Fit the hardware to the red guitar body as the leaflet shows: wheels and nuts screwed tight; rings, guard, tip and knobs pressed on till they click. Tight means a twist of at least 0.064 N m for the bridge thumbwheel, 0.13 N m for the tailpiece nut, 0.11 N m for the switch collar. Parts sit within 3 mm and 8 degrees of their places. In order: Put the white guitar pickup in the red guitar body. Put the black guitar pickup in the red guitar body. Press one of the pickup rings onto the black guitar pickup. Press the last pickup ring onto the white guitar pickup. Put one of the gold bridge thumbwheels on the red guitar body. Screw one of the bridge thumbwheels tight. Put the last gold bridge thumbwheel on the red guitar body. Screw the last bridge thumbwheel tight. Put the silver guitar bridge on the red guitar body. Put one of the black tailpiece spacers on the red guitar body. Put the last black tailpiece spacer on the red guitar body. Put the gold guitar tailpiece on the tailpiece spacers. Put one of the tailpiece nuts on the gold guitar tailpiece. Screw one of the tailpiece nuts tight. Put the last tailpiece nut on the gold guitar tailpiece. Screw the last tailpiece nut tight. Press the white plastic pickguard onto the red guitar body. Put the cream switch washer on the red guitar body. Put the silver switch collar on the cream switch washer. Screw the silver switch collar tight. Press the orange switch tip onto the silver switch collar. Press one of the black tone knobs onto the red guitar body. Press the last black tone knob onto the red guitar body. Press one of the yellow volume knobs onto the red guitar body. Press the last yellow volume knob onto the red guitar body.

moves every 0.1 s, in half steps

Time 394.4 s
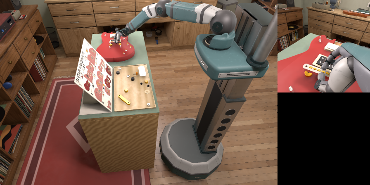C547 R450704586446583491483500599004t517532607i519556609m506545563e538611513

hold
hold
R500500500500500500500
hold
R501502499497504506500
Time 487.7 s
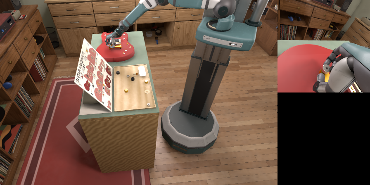C547 R441707569481596481428500569012t518529606i517568609m506544574e538602534

R530502517500504500500
R508500524500504500500i500497498
R476498532500504500500i500497498
R469500513500500500500i500499500
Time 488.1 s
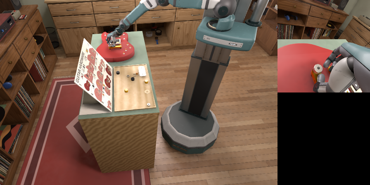C547 R441707575481596481430500571011t517528606i518565607m506544574e538604536

R481502485500498500500
R479498475500496500500
R471500479501496501500t504500500
R491500475501496501500
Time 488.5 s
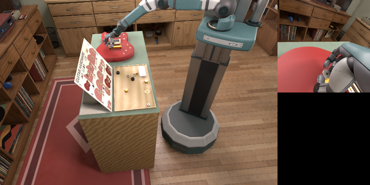C547 R437707570481596481427500569012t517527607i517565608m506544574e537608534

R521500471t503502499
R534500490t501501500
R523500516500504500500t499500500
R524504525499506499500
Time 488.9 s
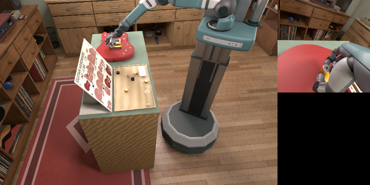C547 R442707570481596481428500569012t518529606i517568609m506544574e538602534

R530502517
R519498515500504500500
R496498516i501497498
R486500512i500499499
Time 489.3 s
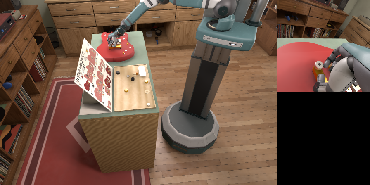C547 R444707573481596481430500571011t517528606i518565607m506544574e538601536

R492502506
Ri500501501
hold
hold
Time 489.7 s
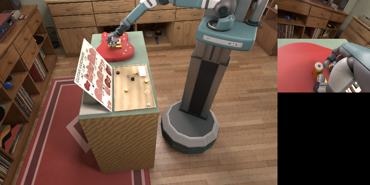C547 R443707573481596481429500571011t517528606i518565608m506544574e538602536

hold
R488500510
R479500516
R480500501
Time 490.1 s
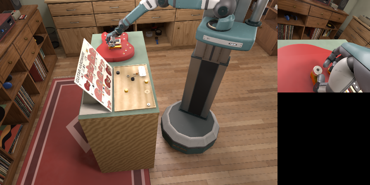C547 R441707575481596481430500571012t516528606i518565608m506544574e538606536

R486500479500496500500
R478498474
R469500480500496500500t504500501
R491500475500496500500t505501500
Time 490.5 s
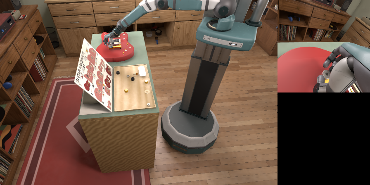C547 R437707570482596480428500569013t517527607i518566608m506544574e537609534

R521500471t503502499
R532500489500500500500
R522500515500504500500t499501500
R524502525
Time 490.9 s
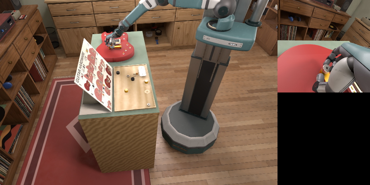C547 R441707569481596481427500569013t519529606i518568609m506544574e537603534

R531502520500506500500t499500500i500496498
R508500527
R476500532500504500500i500496499
R468502511500500500500i500499500
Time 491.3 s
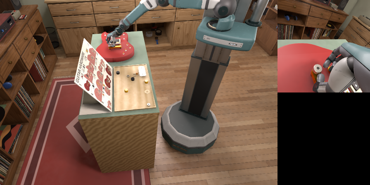C547 R442707575481596481430500571011t518528607i518565607m506544574e538605536

R480502484500496500500i500501501
R479496475i500501500
R471498481500496500500
R492500476500496500500
